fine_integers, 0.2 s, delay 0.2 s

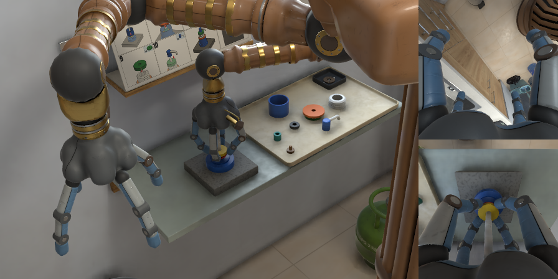R 447 434 84, 0 0 -100, 38 93 0, 42, tips 0 -30 178, 31 1 178, -1 31 178, -30 0 178. L -65 729 400, 0 0 -100, 57 -82 0, 195, tips 0 110 179, 110 0 179, 0 -110 179, -110 0 179. Camera -844 660 1107, 79 -12 -60, -21 -97 -8
44688,43360,8403,-6008,-30827,71,4159,0,-3008,17831,3088,67,17801,-60,3111,17787,-3009,-11,17832,-6452,72866,40003,-29947,-9373,39,19540,0,10978,17881,10984,3,17878,0,-10985,17878,-10985,2,17878

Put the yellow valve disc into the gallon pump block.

44694,43401,7904,-6011,-30833,27,4146,0,-3109,17819,3192,64,17794,-58,3221,17790,-3125,-6,17831,-6469,72879,39986,-29953,-9371,36,19540,0,10979,17881,10987,3,17877,0,-10987,17877,-10987,2,17877
